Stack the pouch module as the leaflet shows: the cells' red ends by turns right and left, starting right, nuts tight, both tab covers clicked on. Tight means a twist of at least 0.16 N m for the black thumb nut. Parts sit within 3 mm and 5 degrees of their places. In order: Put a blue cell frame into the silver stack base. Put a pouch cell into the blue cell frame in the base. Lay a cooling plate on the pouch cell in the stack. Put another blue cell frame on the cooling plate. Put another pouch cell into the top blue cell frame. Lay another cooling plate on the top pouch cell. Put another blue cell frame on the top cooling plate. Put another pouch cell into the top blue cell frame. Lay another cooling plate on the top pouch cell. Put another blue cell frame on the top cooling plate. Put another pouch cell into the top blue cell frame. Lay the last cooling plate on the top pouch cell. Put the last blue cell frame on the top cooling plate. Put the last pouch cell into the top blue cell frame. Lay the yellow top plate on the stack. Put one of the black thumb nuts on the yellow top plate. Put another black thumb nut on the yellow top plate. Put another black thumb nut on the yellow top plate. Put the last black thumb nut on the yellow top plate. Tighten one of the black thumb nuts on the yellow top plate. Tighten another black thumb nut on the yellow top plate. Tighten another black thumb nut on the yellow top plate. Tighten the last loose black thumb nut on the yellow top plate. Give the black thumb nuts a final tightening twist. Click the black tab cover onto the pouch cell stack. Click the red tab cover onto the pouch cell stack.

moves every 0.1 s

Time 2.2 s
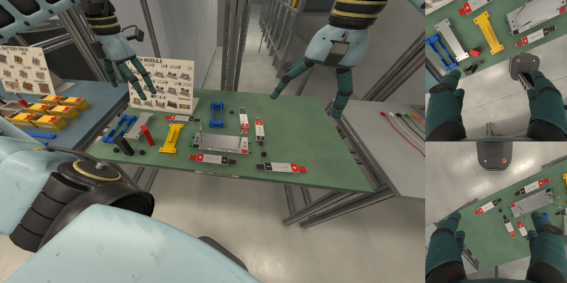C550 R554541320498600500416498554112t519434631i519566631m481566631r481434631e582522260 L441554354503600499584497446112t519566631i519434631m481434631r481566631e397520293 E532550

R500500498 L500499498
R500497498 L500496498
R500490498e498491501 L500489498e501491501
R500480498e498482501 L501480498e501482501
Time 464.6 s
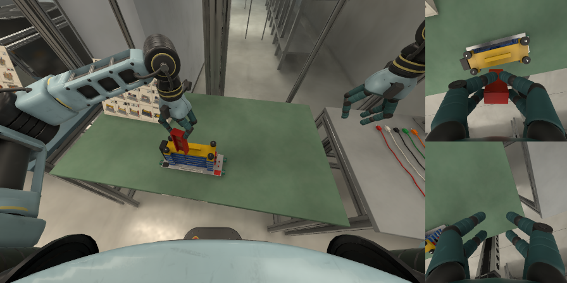C554 R610572336502600500584498446033t519475631i519525631m481525631r481476631e623548262 L478588329502600499589498454001t519512627i519495625m481474631r481526631e406548297 E500554

L556499496500545499500i500499501
L555499496501545499500
L554500495501545499500i500500499m500523492
L553500495501545499500t500498499i500502498m500525491r500475491
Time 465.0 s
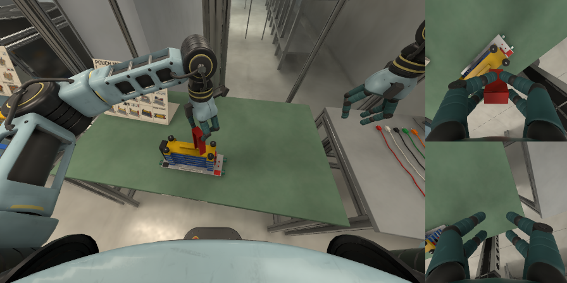C554 R610572336502600500584498446033t519475631i519525631m481525631r481476631e623548262 L496588327501600498555498416002t519512627i519494625m481474631r481526631e421546304 E500554

L553500495500545499500i500503498m500526490r500474490
L551501496500544499500t500497499i500503499m500527490r500473490
L550505497500543499500
L544515498501538499500t500499500i500501500m500526490
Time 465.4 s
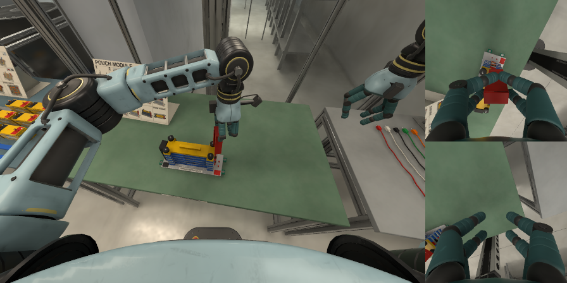C554 R610572336502600500584498446033t519475631i519525631m481525631r481476631e623548262 L513589326500600497508497400000t519510626i519496624m481474631r481526631e437546307 E500554

L535528498501531499500t500501500i500500501m500525491r500475491
L524544498501521499500i500499501m500524492r500476492
L514558498500512499500t500501501i500498501m500523492r500477492
L506562499t500501500
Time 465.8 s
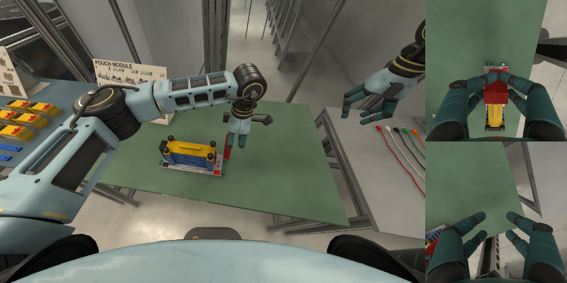C554 R610572336502600500584498446033t519475631i519525631m481525631r481476631e623548262 L522603325499600497484497401000t519512627i519495625m481474631r481526631e446551307 E500554

L501558500i500499500
L495545501
L489530501501499499500t500499500i500502499m500525491r500475491
L483517500t500496499i500505498m500529489r500471489
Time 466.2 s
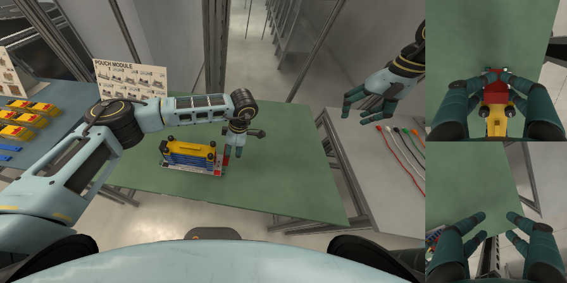C554 R610572336502600500584498446033t519475631i519525631m481525631r481476631e623548262 L520618325500600497483497402000t519511626i519495624m481474631r481526631e446558306 E500554

L480510500t500495498i500507496m500530487r500469487
L480506500t500497499i500504498m500529488r500471488
L483504501t499500500i500500499m500527490r500473490
L488502501t500501501i500498501m500524491r500475491
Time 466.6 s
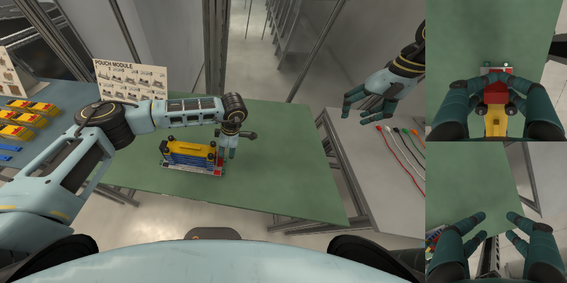C554 R610572336502600500584498446033t519475631i519525631m481525631r481476631e623548262 L515620326500600498483498401000t518510626i519496624m481474631r481526631e440559306 E500554

Lt500502501i500498501m500523492r500477492
Li500498501
hold
Lt500501500m500522492
hold
Lm500523492
Lt500498499i500502499m500526491r500474491
Lt500497499i500504498m500528490r500472490
Lt500497499i500505498m500528489r500472489
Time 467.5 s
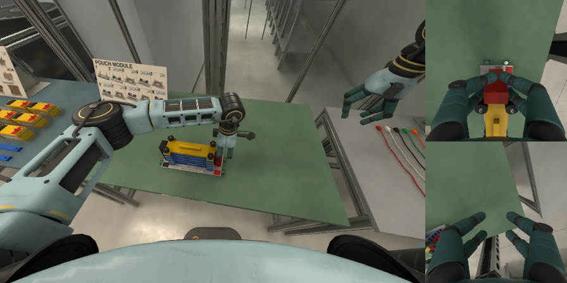C554 R610572336502600500584498446033t519475631i519525631m481525631r481476631e623548262 L514620326500600497483497401000t518511626i519496624m481474631r481526631e439559306 E500554

Li500503498
Lt501500500i500501500m500526490r500474490
L498499499t500501500i500499501m500525491r500475491
L497499498t500501501i500498501m500524492r500476492
Lt500501501i500498501m500523492r500477492
hold
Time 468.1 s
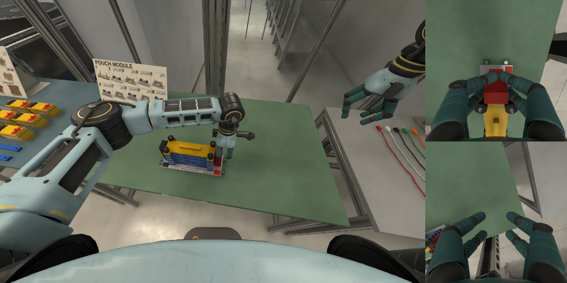C554 R610572336502600500584498446033t519475631i519525631m481525631r481476631e623548262 L513620326500600497483497401000t519512627i519495625m481474631r481526631e438559306 E500554

hold
Lr500478493
Lm500522493
Lt500501500i500499501
L497499500
L496499500500501500500i500499500
hold
L497500499t500499499i500501499m500523492r500477492
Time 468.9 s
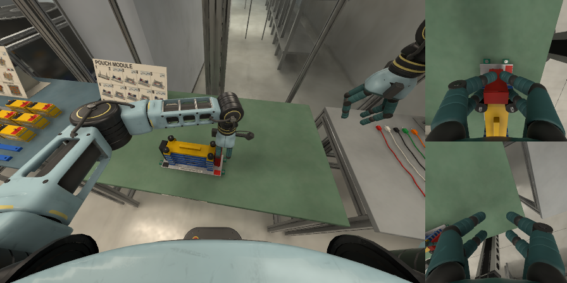C554 R610572336502600500584498446033t519475631i519525631m481525631r481476631e623548262 L513620326500600497483497402003t519513627i519494625m481474631r481526631e438559306 E500554

L498502499t500498499i500502499m500525491r500475491
L499504499t500497499i500504498m500526490r500474490
L499505499t500497499i500504498m500528489r500472489
L499505499
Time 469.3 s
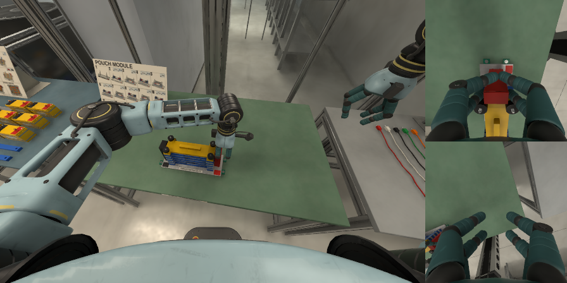C554 R610572336502600500584498446033t519475631i519525631m481525631r481476631e623548262 L513621326500600497483497402000t519510626i519496624m481474631r481526631e438560306 E500554

L498505499t499500500i500501500m500526491r500474491
L498505499t500501500i500499500m500524491r500476491
L498506499t500502501i500498501m500523492r500477492
L499506499i500498501
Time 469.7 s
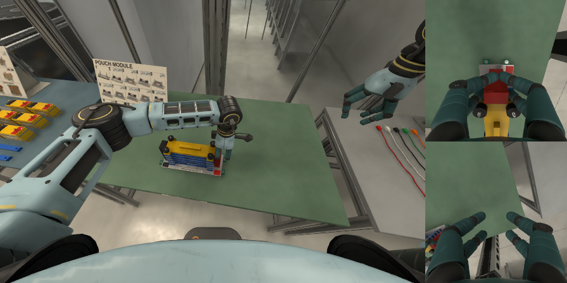C554 R610572336502600500584498446033t519475631i519525631m481525631r481476631e623548262 L512623326500600497483497402000t519511626i519496624m481474631r481526631e438561306 E500554

L499506499
L500505499t500499500i500500499m500524492r500476492
L500504499i500501500
L499504499t500500499i500501500
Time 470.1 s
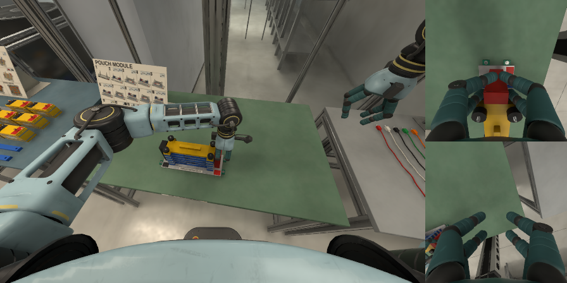C554 R610572336502600500584498446033t519475631i519525631m481525631r481476631e623548262 L513625326500600497483497402000t519511627i519495624m481474631r481526631e438561306 E500554

L499504499t500501500i500499500r500477492
L499499499i500499500m500523492
hold
hold
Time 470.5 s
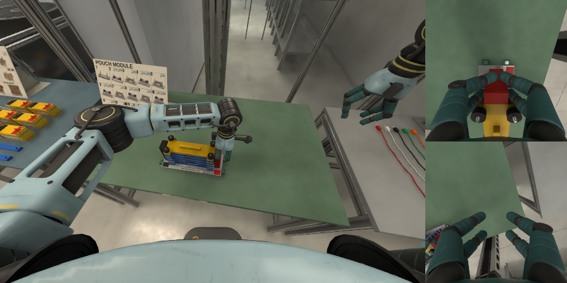C554 R610572336502600500584498446033t519475631i519525631m481525631r481476631e623548263 L513625326500600497483497402001t519512627i519494624m481474631r481526631e438561306 E500554

hold
hold
hold
Lt500501500i500498501m500521493r500478493
Lt500508503i500490504m500512497r500488497
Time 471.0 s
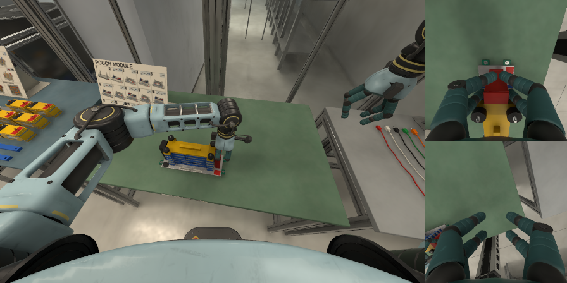C554 R610572336502600500584498446033t519475631i519525631m481525631r481476631e623548262 L513625326500600497483497402003t519513627i519494625m481474631r481527631e438561306 E500554

Lt500518504i500477506m500498500r500501500
Lt500521503i500473505m500491500r500508500
Li500479503m500490500r500508500
Lr500508500
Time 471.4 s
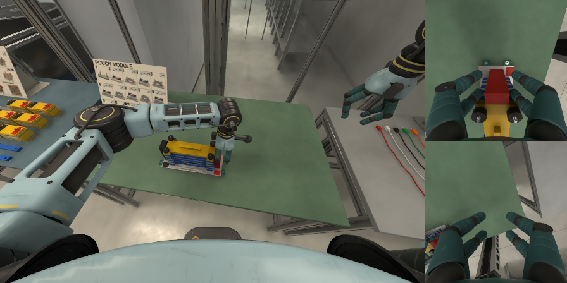C554 R610572336502600500584498446033t519475631i519525631m481525631r481476631e623548262 L513625326500600497483497402050t519534631i519468631m481467631r481533631e438561306 E500554

Lm500496500r500503500
Lm500499500
L498496499
L499489499
L498476499t500508500i500492500m500492500r500507500
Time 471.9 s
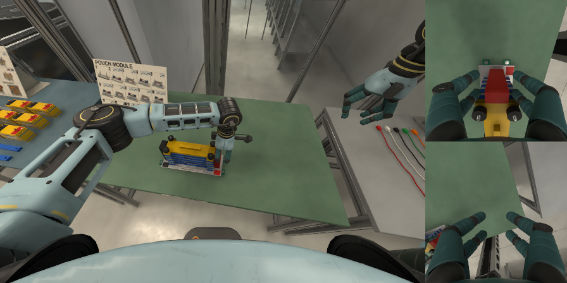C554 R610572336502600500584498446033t519475631i519525631m481525631r481476631e623548262 L513624326500600497483497402054t519535630i519465631m481465631r481536631e438561306 E500554

L495460498
L489451497
L482454496m500497500
L476462496r500502500
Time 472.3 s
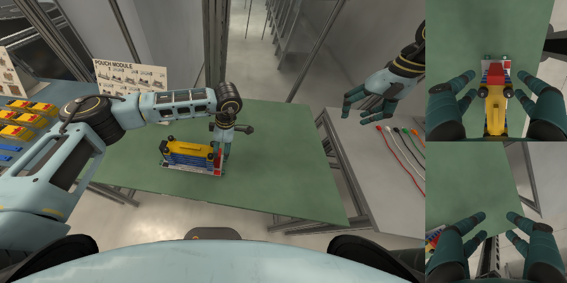C554 R610572336502600500584498446033t519475631i519525631m481525631r481476631e623548262 L510610326500600498483498402068t519543630i519458631m481457631r481542631e434555306 E500554

L472470495
L470474494
L470476494
L469476493
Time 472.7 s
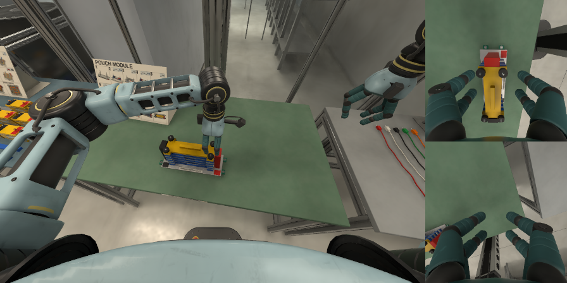C554 R610572336502600500584498446033t519475631i519525631m481525631r481476631e623548262 L501601324501600498483498402069t519543630i519457631m481457631r481543631e426551305 E500554

L467475494
L467475495
L470479496
L477484497
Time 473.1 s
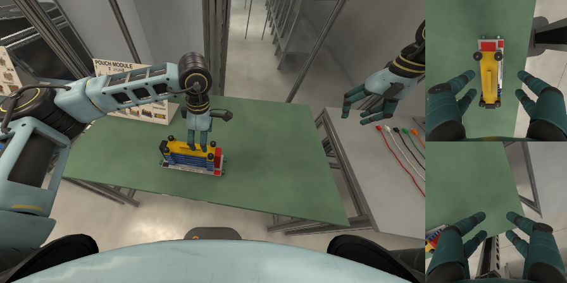C554 R610572336502600500584498446033t519475631i519525631m481525631r481476631e623548262 L491593323501600498482498402069t519543630i519457631m481457631r481543631e417548302 E500554

L486490499
hold
hold
hold
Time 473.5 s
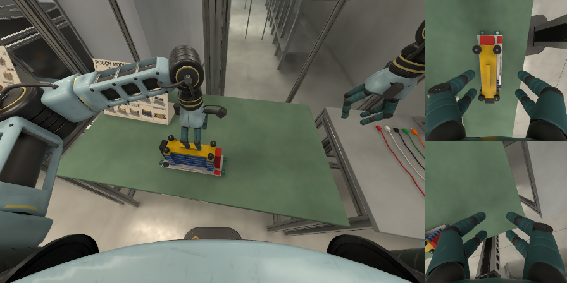C554 R610572336502600500584498446033t519475631i519525631m481525631r481476631e623548262 L488591323500600497483497402069t519543630i519457631m481457631r481543631e414547302 E500554

hold
L498500498
hold
hold
L499500499
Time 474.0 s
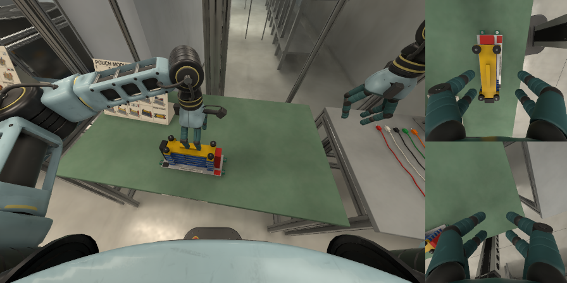C554 R610572336502600500584498446033t519475631i519525631m481525631r481476631e623548262 L488591323500600497483497402069t519543630i519457631m481457631r481543631e414547301 E500554

hold
hold
hold
hold
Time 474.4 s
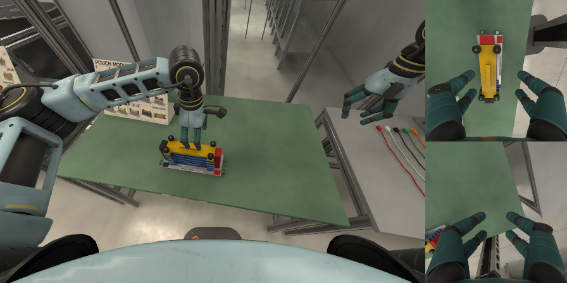C554 R610572336502600500584498446033t519475631i519525631m481525631r481476631e623548262 L488591323500600497483497402069t519543630i519457631m481457631r481543631e414547301 E500554

hold
hold
hold
hold
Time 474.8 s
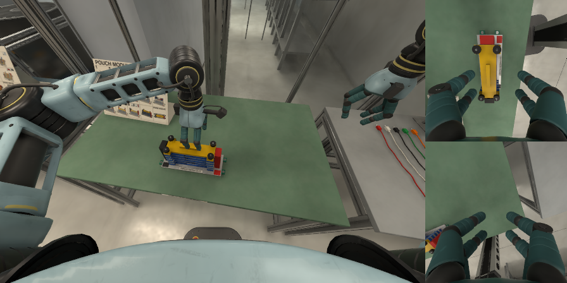C554 R610572336502600500584498446033t519475631i519525631m481525631r481476631e623548262 L488591323500600497483497402069t519543630i519457631m481457631r481543631e414547301 E500554

done
